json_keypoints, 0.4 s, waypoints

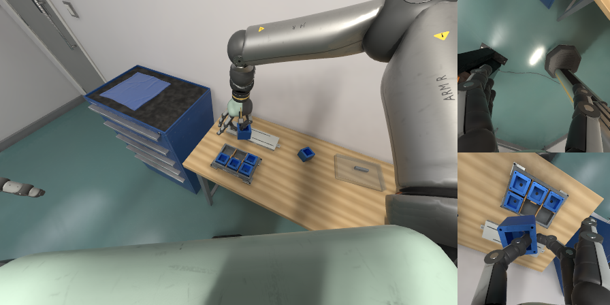R 571 -76 246, 0 0 -100, 1 100 0, 3, tips 0 -11 144, 23 83 143, 0 9 146, -23 78 145. L 266 474 406, 0 0 -100, 0 -100 0, 126, tips 0 76 145, 23 -74 147, 0 -74 147, -23 -74 147. Base. Camera 126 -2 718, 56 -4 -83, -7 -100 0
{"right": {"points": [571.6, -75.3, 366.4, 571.1, -87.0, 246.5, 571.3, -64.2, 246.4], "thumb": [0.0, -11.2, 144.2], "index": [23.0, 83.5, 143.4], "middle": [0.0, 9.3, 146.1], "ring": [-23.0, 77.7, 144.9]}, "left": {"points": [266.6, 474.7, 526.2, 266.3, 401.3, 406.3, 266.4, 547.4, 406.0], "thumb": [0.0, 75.7, 144.9], "index": [23.0, -74.1, 146.5], "middle": [0.0, -74.1, 146.5], "ring": [-23.0, -74.1, 146.5]}, "base": [0.0, 0.0, 0.000]}

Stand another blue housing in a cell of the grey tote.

{"right": {"points": [580.1, -72.8, 244.0, 574.9, -82.1, 124.1, 584.7, -64.6, 124.0], "thumb": [0.0, 18.9, 124.8], "index": [23.0, 88.8, 139.7], "middle": [0.0, -34.4, 111.4], "ring": [-23.0, 78.0, 144.7]}, "left": {"points": [266.4, 474.1, 526.4, 266.1, 400.8, 406.6, 266.1, 546.9, 406.3]}, "base": [-0.1, 0.0, 0.000]}
